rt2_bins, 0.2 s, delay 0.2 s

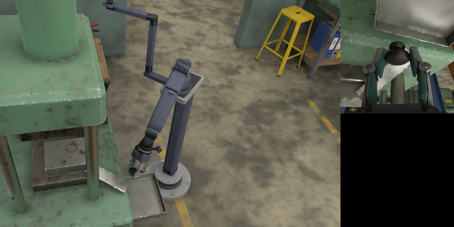R 642 62 880, 31 -15 -94, 43 91 0, 40. Camera 1484 528 2154, -68 -27 -68, -48 87 13

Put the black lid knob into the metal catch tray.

0 128 138 97 128 128 128 175
